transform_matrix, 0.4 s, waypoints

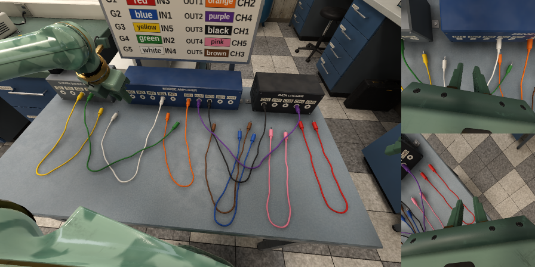R 464 -319 153, 33 -8 -94, -23 -97 0, 23. L 460 388 107, 34 1 -94, 2 -100 -1, 23. Base. Head 19 53. Camera 149 24 473, 57 20 -80, 33 -94 0
right matrix: 0.915 -0.227 0.332 0.464 -0.213 -0.974 -0.079 -0.319 0.342 0.002 -0.940 0.153; gripper: 0.023
left matrix: 0.939 0.018 0.344 0.460 0.014 -1.000 0.013 0.388 0.344 -0.007 -0.939 0.107; gripper: 0.023
base: 0.000 0.000 0.000
head: 0.334 0.929

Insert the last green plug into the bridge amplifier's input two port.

right matrix: 0.915 -0.227 0.332 0.464 -0.213 -0.974 -0.078 -0.319 0.341 0.001 -0.940 0.153
left matrix: 0.926 -0.171 0.337 0.462 -0.161 -0.985 -0.057 0.236 0.342 -0.001 -0.940 0.079
